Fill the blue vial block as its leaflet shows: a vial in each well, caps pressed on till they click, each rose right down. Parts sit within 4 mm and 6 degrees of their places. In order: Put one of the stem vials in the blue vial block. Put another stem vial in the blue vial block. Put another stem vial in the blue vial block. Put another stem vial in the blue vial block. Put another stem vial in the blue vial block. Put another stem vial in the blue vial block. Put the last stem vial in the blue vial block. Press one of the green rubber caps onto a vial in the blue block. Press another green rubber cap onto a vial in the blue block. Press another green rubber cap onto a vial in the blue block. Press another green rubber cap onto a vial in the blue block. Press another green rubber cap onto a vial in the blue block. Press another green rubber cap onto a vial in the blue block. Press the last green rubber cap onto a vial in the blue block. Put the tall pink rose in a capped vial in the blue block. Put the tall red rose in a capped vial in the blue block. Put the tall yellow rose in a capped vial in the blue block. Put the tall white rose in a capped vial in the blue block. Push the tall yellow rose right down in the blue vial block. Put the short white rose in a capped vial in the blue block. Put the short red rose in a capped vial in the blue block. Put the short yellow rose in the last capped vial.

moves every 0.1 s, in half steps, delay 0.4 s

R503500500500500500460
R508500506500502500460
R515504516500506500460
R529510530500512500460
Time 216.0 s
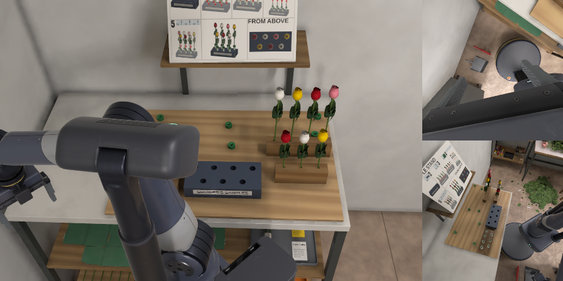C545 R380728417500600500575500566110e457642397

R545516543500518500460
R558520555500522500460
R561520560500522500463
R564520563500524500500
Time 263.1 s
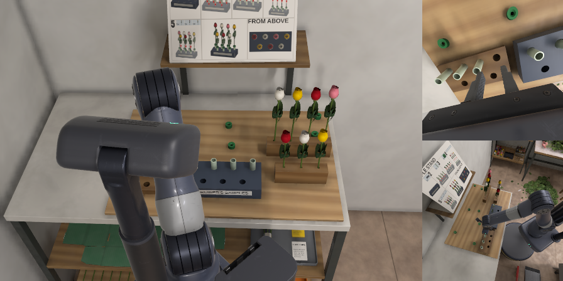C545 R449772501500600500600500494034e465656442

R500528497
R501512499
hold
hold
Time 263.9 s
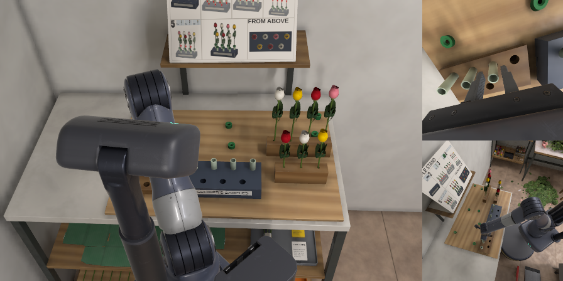C545 R442784502500600500600500494034e459662449

hold
R501500499500500500494
hold
R501498499500500500494
R501498499500500500494
hold
R501500499500500500494
hold
R501498499500500500494
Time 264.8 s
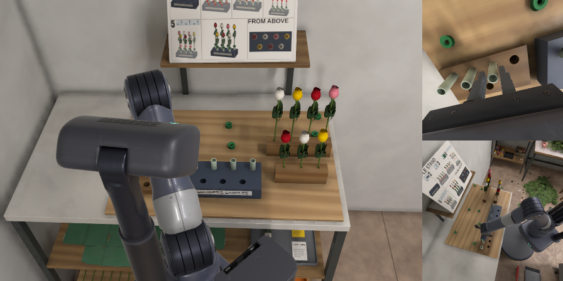C545 R442784502500600500600500494027e460662449

hold
R500500500500500500494
R500500500
hold
hold
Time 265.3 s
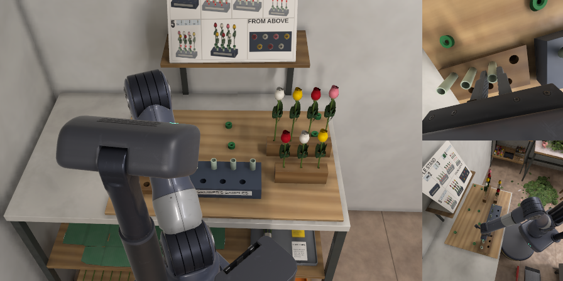C545 R442784502500600500600500494019e460662449

R501488499
R501472496
R500448497
R500430500
R503420500
R506418497
R514428495
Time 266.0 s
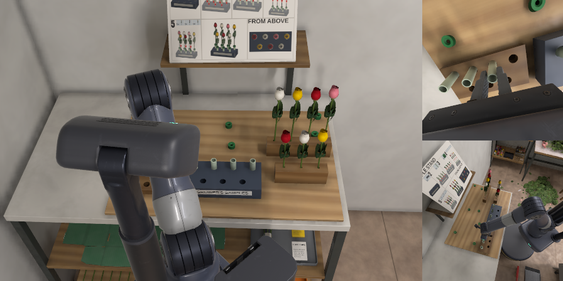C545 R442782502500600500600500494019e460661447

R526444492
R550466485
R570486480
R581496477
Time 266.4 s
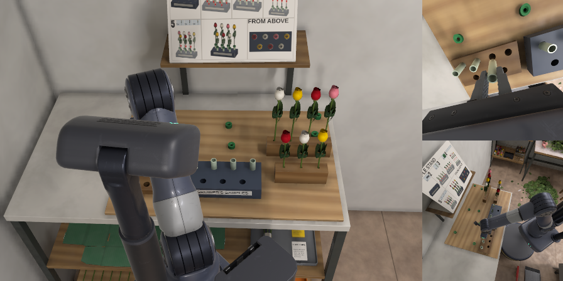C545 R442765502500600500600500494019e463654439

R581500477
R581500477
R582500476
R581500475
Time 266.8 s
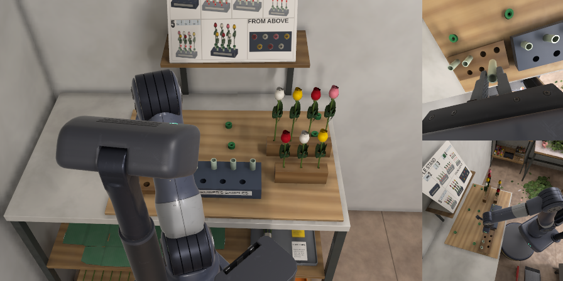C545 R452757499500600500600500494019e469650432

R581500475
R580500476
R580498476
R580498476
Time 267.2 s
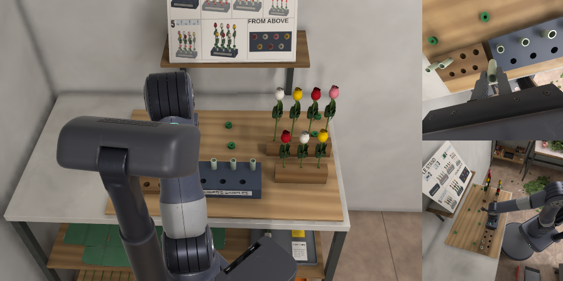C545 R470757495500600500600500494019e476647428

R578500477
R578500477
R575500477
R570504480
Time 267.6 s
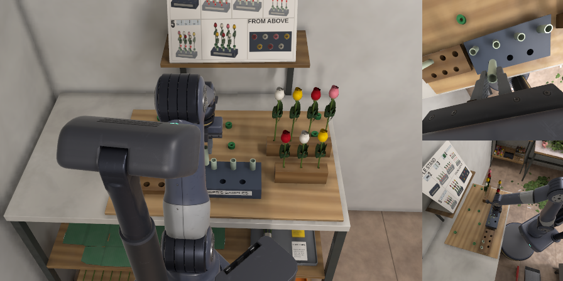C545 R488757490499600500600501494019e482646424

R557516484
R534540489
R514556495
R506550497
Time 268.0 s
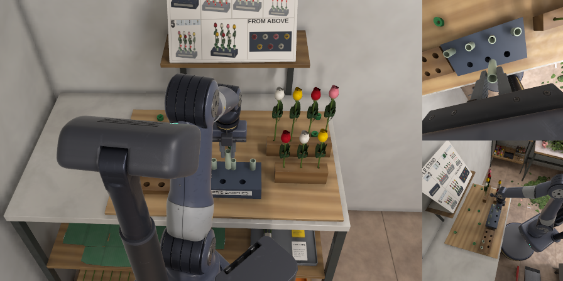C545 R505757485499600500600501494019e487645422

R501534499
R500516500
hold
hold
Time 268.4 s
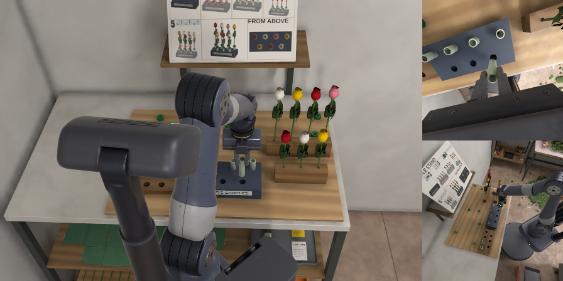C545 R514767483500600500600500494019e493648428

hold
hold
R499500499
R497500500
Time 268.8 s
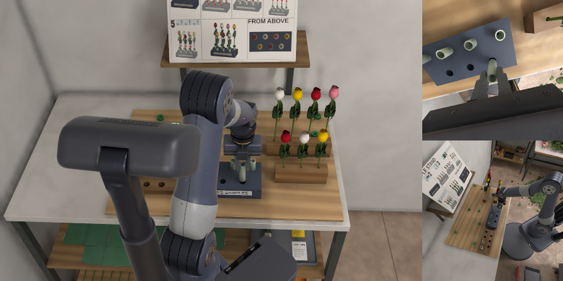C545 R514770483500600500600500494019e493649430

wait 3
R501504499
R501508499
R501508499
R500506500
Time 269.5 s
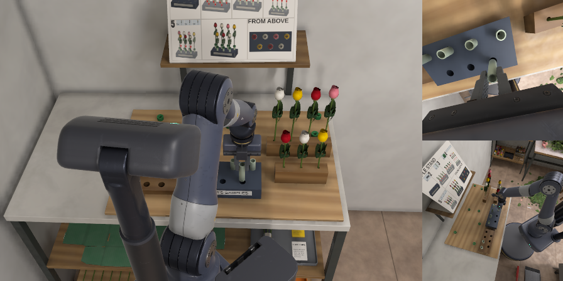C545 R514770483500600500600500494019e493649430

R500506500
R500508500
R499510499
R499512499
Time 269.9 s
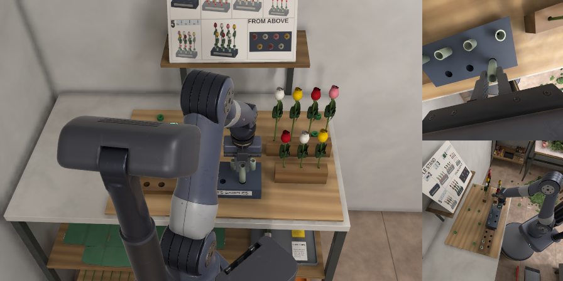C545 R514771483500600500600500494019e494650431

R499516499
R499520499
R500522500
R500522500
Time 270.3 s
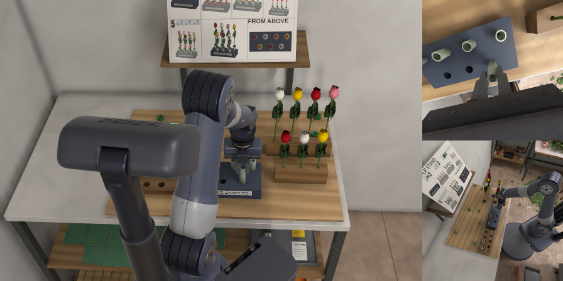C545 R514773483500600500600500494019e494650432

R500520500
R501518499
R501514499
R499508499
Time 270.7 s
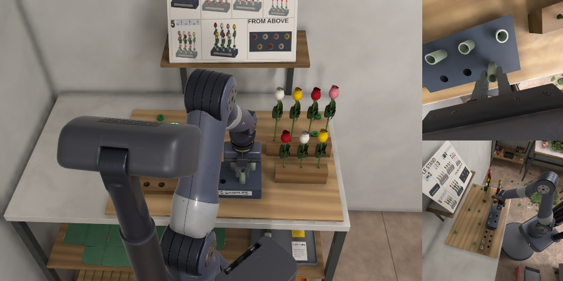C545 R514778483500600500600500494019e495652435

R499502499
hold
hold
R500502500500500500515
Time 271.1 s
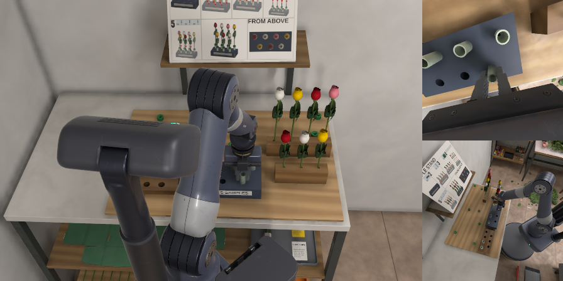C545 R515782483500600500600500494019e497654437

hold
hold
hold
hold
hold
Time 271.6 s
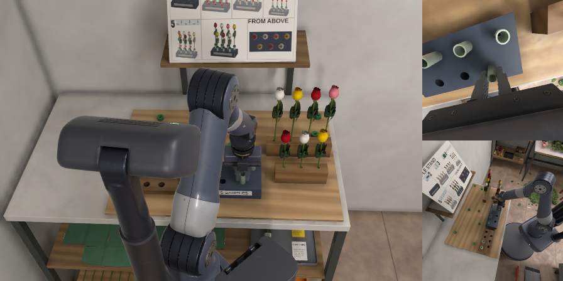C545 R514782483500600500600500494020e497654438

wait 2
R499494499
R499486499
R500474500
R500458500
R499456499
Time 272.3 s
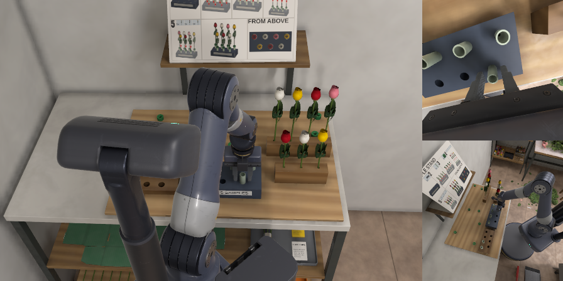C545 R515782483500600500600500494034e497654438

R499468499
R499482499
R500492500
hold
